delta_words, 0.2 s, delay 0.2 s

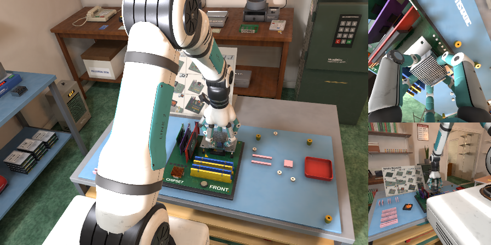R 58 692 706, 0 100 0, 93 0 -38, 61, tips 0 -43 146, 36 -12 146, 20 29 145, -20 30 145, -32 -11 145. Base. Camera 792, -7 65 75, 100 10 0

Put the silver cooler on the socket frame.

R left 1 down 8 away 1 tipaway 0 close 14t500524491i467511483m499471489r504474490l530507484 B500500500
